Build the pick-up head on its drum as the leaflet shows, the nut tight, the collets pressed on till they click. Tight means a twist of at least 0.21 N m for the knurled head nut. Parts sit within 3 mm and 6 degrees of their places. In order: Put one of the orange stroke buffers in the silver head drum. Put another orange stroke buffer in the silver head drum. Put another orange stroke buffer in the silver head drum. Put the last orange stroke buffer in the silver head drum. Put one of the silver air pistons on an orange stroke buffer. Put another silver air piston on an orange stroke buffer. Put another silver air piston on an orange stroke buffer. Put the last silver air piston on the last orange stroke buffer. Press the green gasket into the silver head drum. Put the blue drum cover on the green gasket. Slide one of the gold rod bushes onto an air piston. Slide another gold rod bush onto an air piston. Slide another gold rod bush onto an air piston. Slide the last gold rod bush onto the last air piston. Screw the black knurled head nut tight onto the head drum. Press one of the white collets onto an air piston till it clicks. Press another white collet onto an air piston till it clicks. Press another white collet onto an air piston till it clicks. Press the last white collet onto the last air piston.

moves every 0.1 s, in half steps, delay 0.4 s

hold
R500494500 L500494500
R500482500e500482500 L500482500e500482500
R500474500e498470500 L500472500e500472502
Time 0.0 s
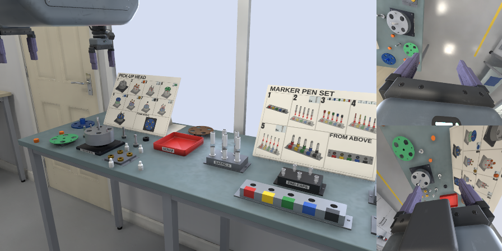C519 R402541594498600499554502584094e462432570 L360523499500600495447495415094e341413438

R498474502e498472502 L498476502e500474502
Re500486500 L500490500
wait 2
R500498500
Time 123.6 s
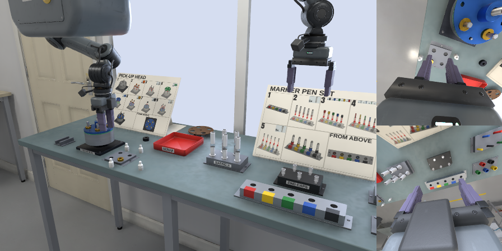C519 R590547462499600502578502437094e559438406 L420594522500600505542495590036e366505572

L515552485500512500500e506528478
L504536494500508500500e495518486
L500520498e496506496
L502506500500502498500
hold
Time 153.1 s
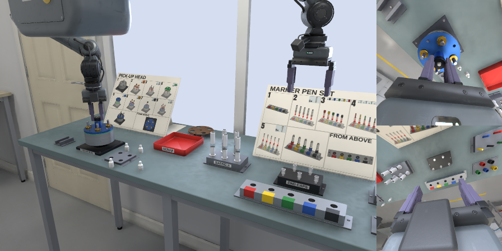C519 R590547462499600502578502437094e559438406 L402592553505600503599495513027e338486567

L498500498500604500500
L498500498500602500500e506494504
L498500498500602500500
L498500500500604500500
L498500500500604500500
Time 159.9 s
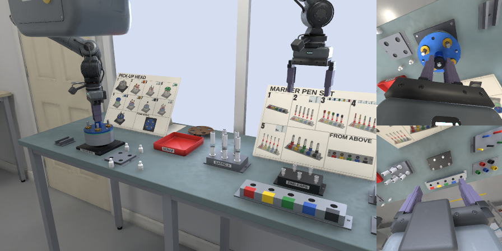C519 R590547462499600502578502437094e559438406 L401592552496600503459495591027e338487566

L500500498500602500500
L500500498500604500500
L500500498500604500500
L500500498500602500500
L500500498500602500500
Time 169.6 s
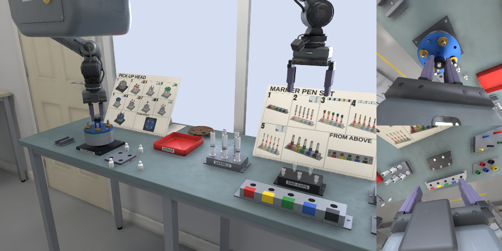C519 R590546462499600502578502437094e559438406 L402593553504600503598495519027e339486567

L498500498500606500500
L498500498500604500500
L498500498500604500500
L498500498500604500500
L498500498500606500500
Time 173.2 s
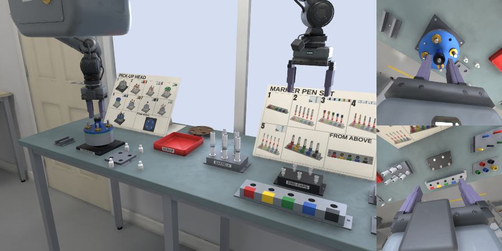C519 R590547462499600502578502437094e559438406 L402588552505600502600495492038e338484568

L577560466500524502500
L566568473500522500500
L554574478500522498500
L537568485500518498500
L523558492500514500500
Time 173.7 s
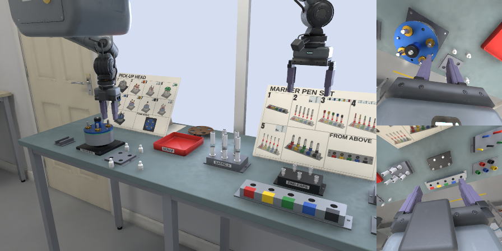C519 R590546462499600502578502437094e559438406 L420591545505600501596496474038e358494574

L510542497500510500500
L504528498500506498500
L500514500
hold
L500500500500500500500
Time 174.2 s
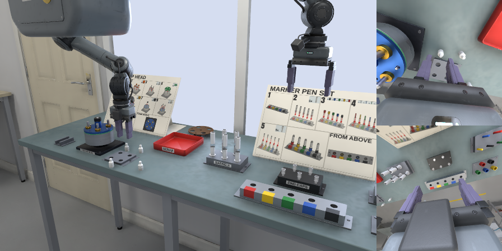C519 R590547462499600502578502437094e559438406 L433609539505600500590496457038e375507572

hold
hold
L500506500
L500514500
L500530500
L500542500e513514493
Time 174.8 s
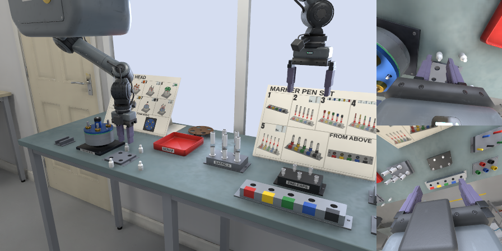C519 R590547462499600502578502437094e559438406 L434613539505600500589495454038e375509571

L500538500
L502522500
L500510500
hold
hold
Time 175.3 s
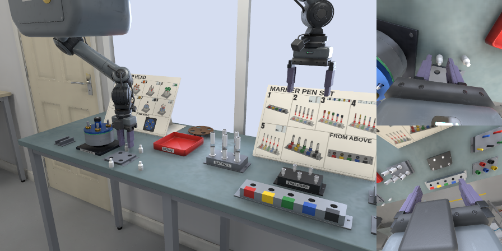C519 R590547462499600502578502437094e559438406 L434619539505600500589496454038e377511570

hold
L500498500500500500462
hold
L500500500
hold
hold
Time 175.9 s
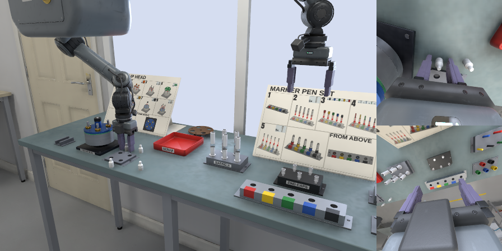C519 R590547462499600502578502437094e559438406 L434622539505600500589495454038e377512569

hold
hold
hold
L500492500500496500500
L500478500500488500500
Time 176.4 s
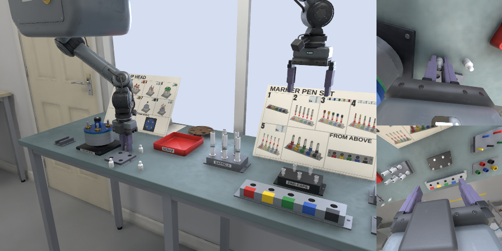C519 R590547462499600502578502437094e559438406 L434622539505600500589495454017e377512569

L500468502500480500500
L496466504500470500500
L496466504500464500500
L492468505500464502500
L492468505500464502500
L491468507500462500500
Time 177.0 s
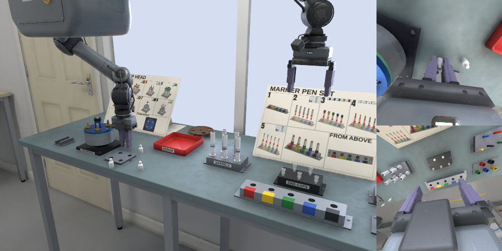C519 R590547462499600502578502437094e559438406 L434617539505600501593495465017e376511570

L489470509500462500500
L487472509500464500500
L487474509500464500500
L485474509500464500500
L485472509500464500500
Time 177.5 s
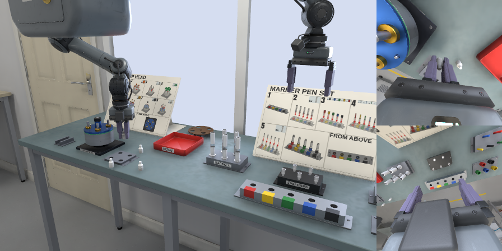C519 R590547462499600502578502437094e559438406 L431608541505600502600495500017e371509570

L483472511500462500500
L483474513500462500500
L483476513500464502500
L483476513500464502500e483478507
L483476515500462500500
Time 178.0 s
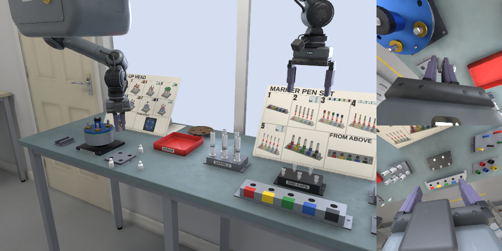C519 R590547462499600502578502437094e559438406 L427600544504600504594495534017e364505571

L479478516500462500500
L477480512500464500500
L477480514500464500500
L479480514500464500500
L479482516500464500500
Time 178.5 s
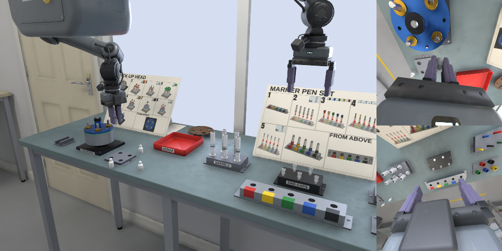C519 R590546462499600502578502437094e559438406 L422593547502600505575495566017e358500572

L477486518500464500500
L477492518500464500500
L479500516500468500500
L485508513500474500500
L493512508500482500500
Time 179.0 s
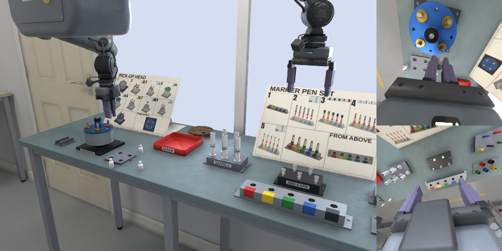C519 R590547462499600502578502437094e559438406 L415588551500600505548495587017e351495571

L498512502500490500500
L500508500
L500504500
hold
hold
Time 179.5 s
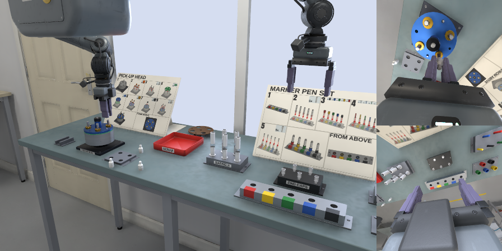C519 R590547462499600502578502437094e559438406 L411589555499600505525495597017e345492569

L502502498
L502506498
L500512498
L500518498
L500520498
L500518500
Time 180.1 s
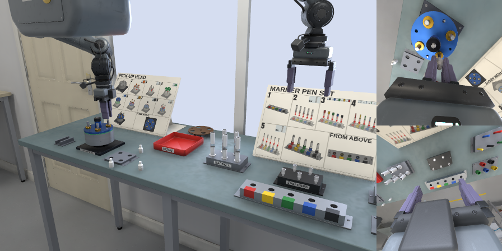C519 R590547462499600502578502437094e559438406 L411591554499600505525495597017e346493569

L498514500
L498514498
hold
hold
L498514498500500500515
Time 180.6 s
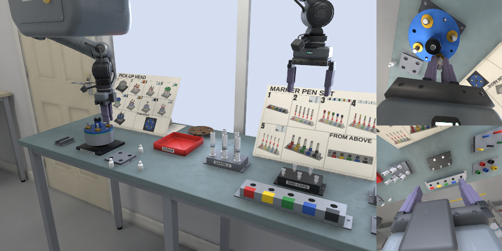C519 R590546462499600502578502437094e559438406 L411594554499600505525495597017e346495569

hold
hold
hold
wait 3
L500504498
L500484502
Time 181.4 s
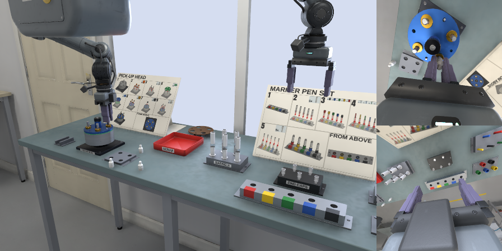C519 R590547462499600502578502437094e559438406 L411594555499600505525495597017e346495568

L500460500
L500442500
L500434502
L506446498
L517468491500502502500
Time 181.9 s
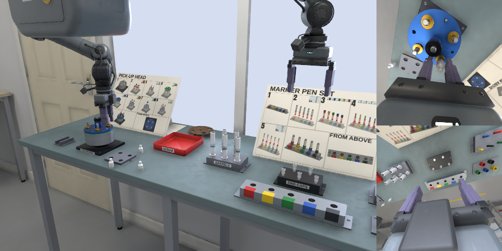C519 R590546462499600502578502437094e559438406 L411595554499600505525495597032e346495568

L534498479498508500500e541512515
L555528468498512500500e569526521
L567548463500514500500e589540519
L571558459500516500500
L569562459500516500500
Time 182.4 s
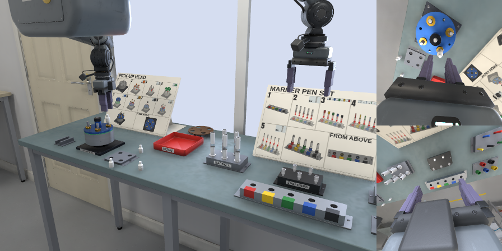C519 R590547462499600502578502437094e559438406 L413581553499600505526495597032e346491570

L567562461500516500500
L565560463500516500500
L563560467502514500500
L554556470502512500500
L544548475500512498500
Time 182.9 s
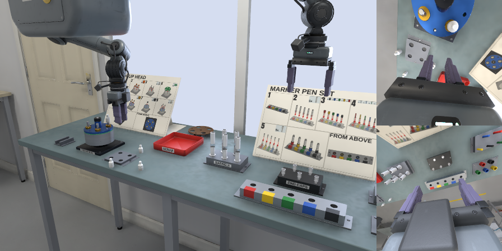C519 R590547462499600502578502437094e559438406 L430594544499600505538496592032e368502573

L529536482500508498500
L513526489500504500500
L506514494
hold
hold
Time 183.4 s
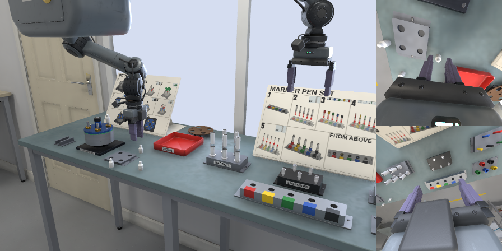C519 R590546462499600502578502437094e559438406 L446609535500600505550496586032e386514568

L500500500
hold
L500504500
L502510500
L502524500500502500500
L500540500
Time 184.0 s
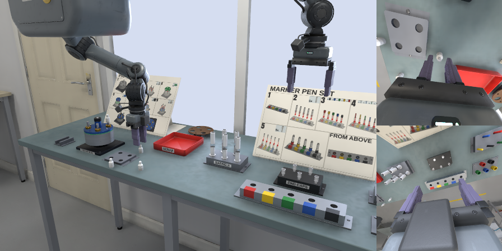C519 R590547462499600502578502437094e559438406 L448613534500600505552496585032e389516566

L498542500
L500530500
L500514500
L500504500
hold
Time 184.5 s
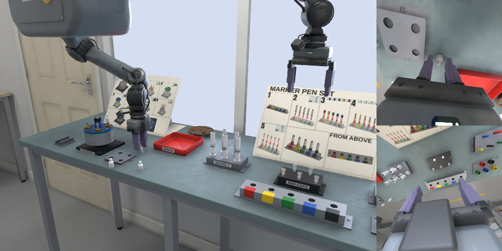C519 R590547462499600502578502437094e559438406 L449620534500600505553496585032e389518565

hold
L500500500500500498468
hold
hold
hold
hold
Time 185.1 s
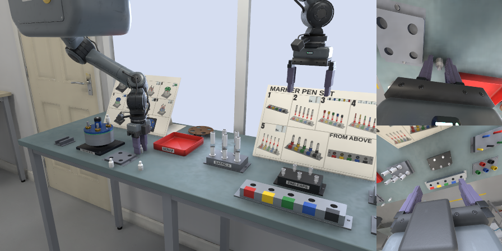C519 R590547462499600502578502437094e559438406 L449622534500600505553496585032e389520563

hold
L500496500
L500474502e503486510
L496448504500502500500
L479428506500508502500
L461418507500512502500
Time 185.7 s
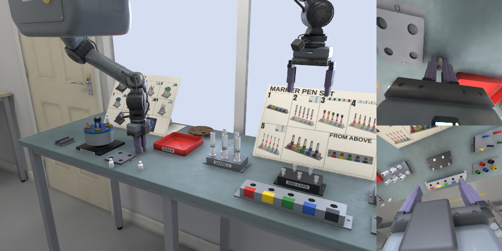C519 R590547462499600502578502437094e559438406 L448622534501600505553495585017e389520564

L443422514500514500500
L427432516500516500500
L414442517500516502500
L410450517498514502500
L408460517498514502500
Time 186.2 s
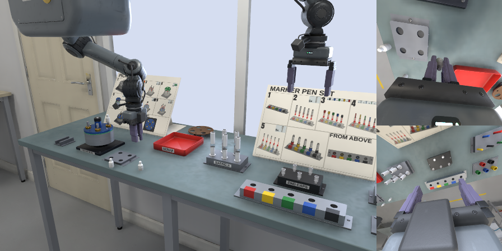C519 R590546462499600502578502437094e559438406 L444607535501600505557495582017e384513569

L408468517500516500500
L415476515500514500500
L425484514500512500500
L447498510500508500500
L469508506500504500500
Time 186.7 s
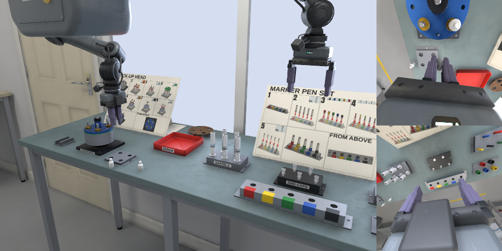C519 R590547462499600502578502437094e559438406 L422592539501600505568496573017e361500573

L486510503500502500500
hold
L500502500
hold
hold
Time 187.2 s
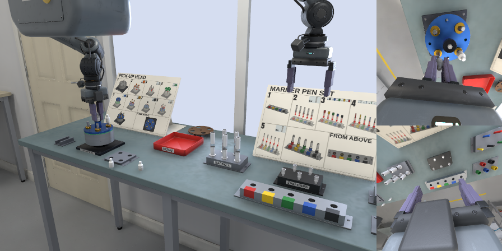C519 R590547462499600502578502437094e559438406 L405589543502600505575495566017e342490568

hold
L498506498
L498510498
L498514498
L500518500e508504503
L500518500
L500516500
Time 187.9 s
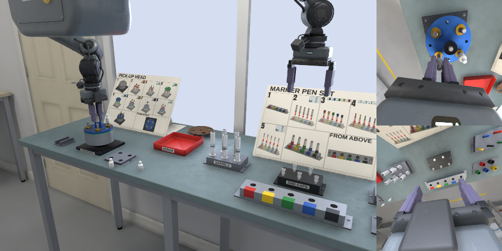C519 R590547462499600502578502437094e559438406 L404590542502600505575495566017e341490568

L498514498
L500510498
L498510498
hold
hold
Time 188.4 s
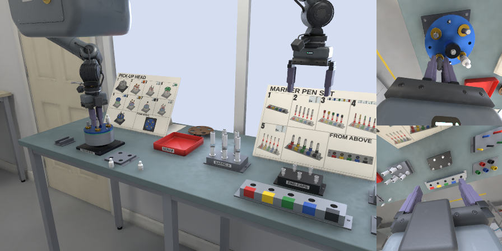C519 R590546462499600502578502437094e559438406 L404595542502600505575495566017e342491568

L498510498500500502515
hold
hold
hold
hold
L502502500
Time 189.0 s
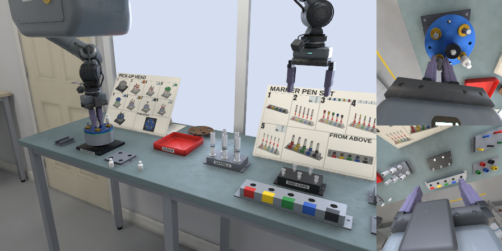C519 R590547462499600502578502437094e559438406 L404595542502600505575495566017e342491568

L500484500
L500456498500502500500
L500430498500510500500
L500416496500524500500
L507418485500534500500
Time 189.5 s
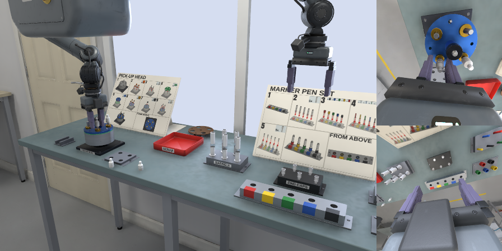C519 R590546462499600502578502437094e559438406 L404596542501600505575496566032e343492568

L518426469500536500500
L523452462500532502500e545522520
L521486462500524502500e545542512
L519508461498520502500e549538510
L519514461498520500500e559522515
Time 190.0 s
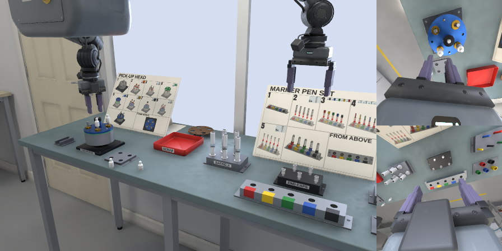C519 R590547462499600502578502437094e559438406 L404578540503600505585495553032e341486569

L526522456500524500500e579522520
L533540442500530500500e607530518
L537558437500536500500e619530513
L531566436500538500500e618528505
L527570442500536500500e597536492
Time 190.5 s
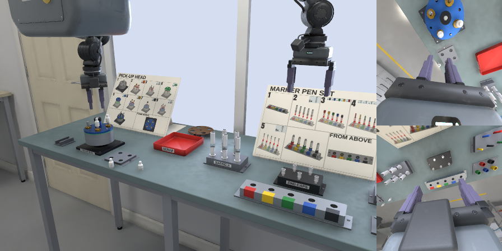C519 R590547462499600502578502437094e559438406 L410574530503600503595496532032e354493573

L526574450500536500500e568548477
L524574454500536500500e543556469
L524572456498536498500e525554466
L519566461498532498500e520544469
L514558471500526500500e520534473
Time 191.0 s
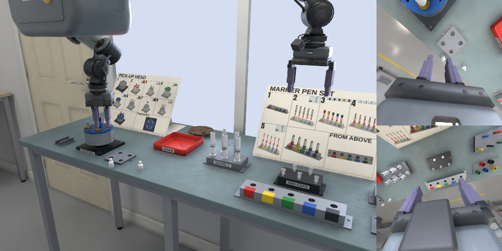C519 R590547462499600502578502437094e559438406 L419589514504600503600496500032e384502575

L512544481500520500500
L507530490500512498500
L500516498500506498500
hold
L500500500
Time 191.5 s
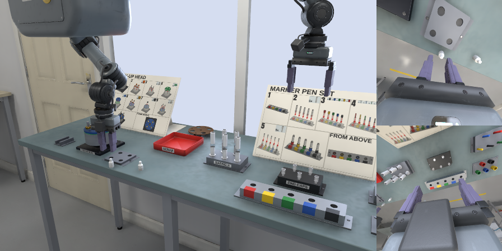C519 R590546462499600502578502437094e559438406 L425608503505600501595496469032e394515567

hold
hold
L502504500
L504512502
L504526502
L500542502
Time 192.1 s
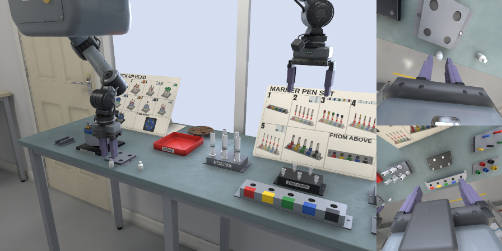C519 R590547462499600502578502437094e559438406 L426613501505600501593495463032e394516565

L498542500
L498528500
L502512500
L500504500
hold
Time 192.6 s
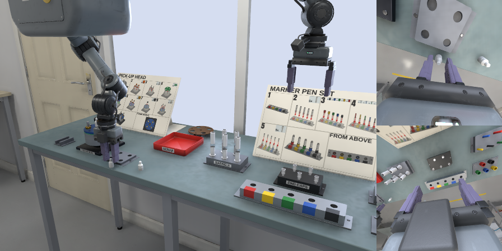C519 R590546462499600502578502437094e559438406 L427618502505600501593495463032e394518564

hold
L500500500500500500468
hold
hold
hold
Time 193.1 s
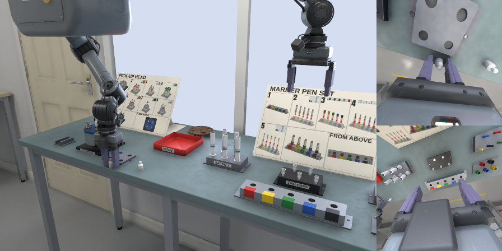C519 R590547462499600502578502437094e559438406 L426622502505600501593495463032e394519563

hold
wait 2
L500486500500494500500
L498464500500486500500
L496450504500476502500
L491444509500468502500e483486515
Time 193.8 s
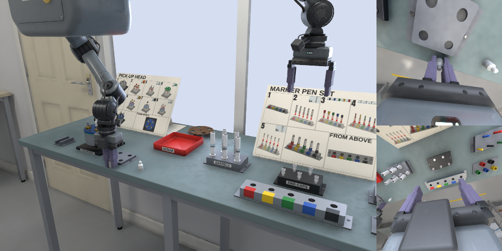C519 R590547462499600502578502437094e559438406 L426622502505600501593495463017e394519563

L489442517500464500500e479480518
L486444525500462500500
L482448531500462500500
L479450533500462502500
L475454534500462502500
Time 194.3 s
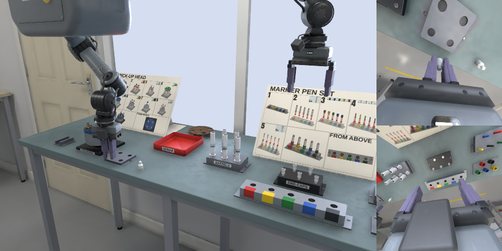C519 R590547462499600502578502437094e559438406 L425612502505600501598495479017e390517565

L475458536500462500500
L471460540500462500500
L471462542500462500500
L471466544500462502500
L468470546500462502500
